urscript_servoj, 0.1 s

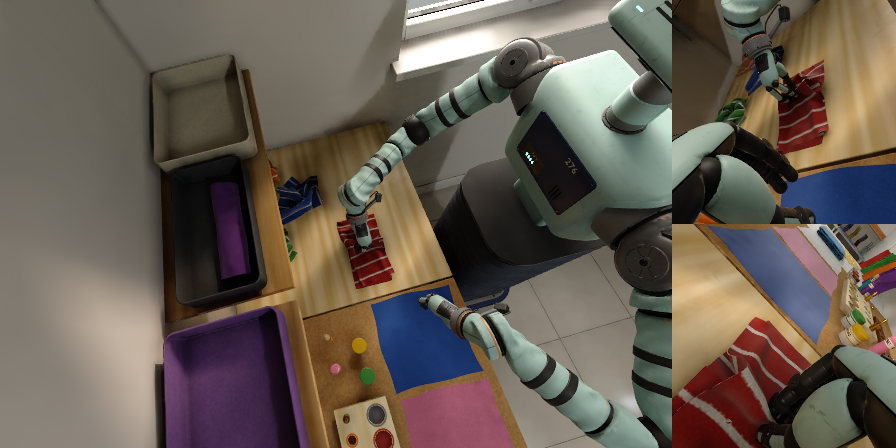R joints 38 21 -34 76 90 -84 -31, 468 -53 30, 0 0 -100, 4 100 0, 0, tips 13 27 104, 19 39 104, 3 40 106. L joints 23 70 -36 130 80 -61 19, 357 199 142, 0 0 -100, -58 82 0, 24, tips 12 -21 105, 18 -58 106, 3 -58 106. Torso joints 299. Base. Camera 575 254 955, -4 -40 -92, -97 24 -7
servoj([0.6646, 0.3623, -0.5978, 1.3347, 1.5635, -1.4607, -0.5479]) # right
rq_move(255) # right
set_thumb([0.013, 0.027, 0.104]) # right
set_index([0.019, 0.039, 0.104]) # right
set_middle([0.003, 0.040, 0.106]) # right
servoj([0.3973, 1.2155, -0.6289, 2.2756, 1.3995, -1.0692, 0.3232]) # left
rq_move(180) # left
set_thumb([0.012, -0.021, 0.105]) # left
set_index([0.018, -0.058, 0.106]) # left
set_middle([0.003, -0.058, 0.106]) # left
set_torso([0.299])
set_base([0.000, 0.000, 0.0000])

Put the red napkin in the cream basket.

servoj([0.6740, 0.3777, -0.5987, 1.3671, 1.5806, -1.4826, -0.5107]) # right
set_thumb([0.013, 0.038, 0.101]) # right
set_index([0.017, 0.034, 0.102]) # right
set_middle([0.004, 0.036, 0.104]) # right
set_index([0.017, -0.057, 0.106]) # left
set_middle([0.003, -0.057, 0.106]) # left
set_base([0.000, 0.000, -0.0001])
